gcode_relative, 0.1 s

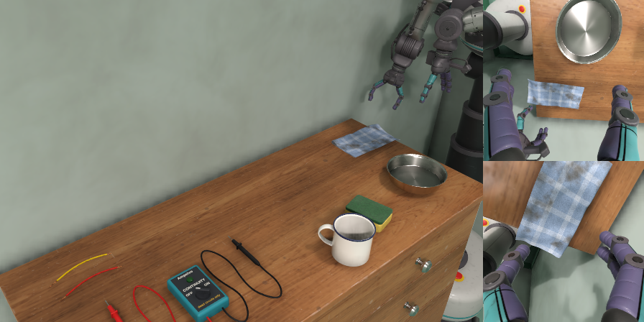R 282 -159 900, 23 -14 -96, 49 -84 24, 61, tips 0 -36 96, 8 36 97, -8 35 97. L 336 20 1011, 0 1 -100, 100 0 0, 83, tips 0 50 96, 8 -50 97, -8 -50 97. Camera 1398 606 1559, -51 -65 -56, -79 62 0

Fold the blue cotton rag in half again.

T1 G91 G1 X-9.9 Y-0.2 Z-11.1 A-3.0 B-2.7 C7.2 S55.3
T1 M100 (thumb) 0.0 0.9 0.2
T1 M100 (index) 0.0 -2.1 0.2
T1 M100 (middle) 0.0 -1.8 -0.2
